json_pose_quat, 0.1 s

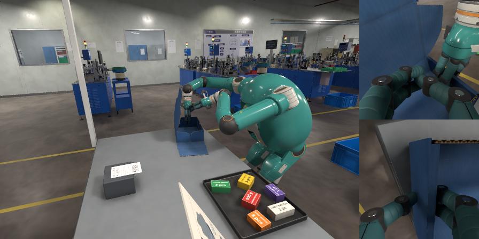R 502 -187 844, 10 29 -95, 5 95 30, 4, tips 0 -10 144, 12 12 145, -12 11 145. L 487 -105 959, 77 -46 -44, -61 -73 -31, 0, tips 0 1 142, 12 0 145, -12 0 145. Base. Camera 752 1057 1304, -15 -93 -33, -99 17 -3
{"right": {"position": [0.502, -0.187, 0.844], "rotation": [0.047, 0.033, 0.987, 0.150], "gripper": 0.004, "thumb": [0.000, -0.010, 0.144], "index": [0.012, 0.012, 0.145], "middle": [-0.012, 0.011, 0.145]}, "left": {"position": [0.487, -0.105, 0.959], "rotation": [0.048, 0.768, -0.363, 0.526], "gripper": 0.000, "thumb": [0.000, 0.001, 0.142], "index": [0.012, 0.000, 0.145], "middle": [-0.012, 0.000, 0.145]}, "base": [0.000, 0.000, 0.000]}

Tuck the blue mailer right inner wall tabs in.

{"right": {"position": [0.502, -0.185, 0.840], "rotation": [0.046, 0.032, 0.987, 0.152], "gripper": 0.000, "thumb": [0.000, 0.009, 0.134], "index": [0.012, -0.007, 0.136], "middle": [-0.012, -0.010, 0.134]}, "left": {"position": [0.509, -0.097, 0.973], "rotation": [0.047, 0.779, -0.327, 0.532], "thumb": [0.000, -0.015, 0.132], "index": [0.012, 0.014, 0.136], "middle": [-0.012, 0.015, 0.137]}}
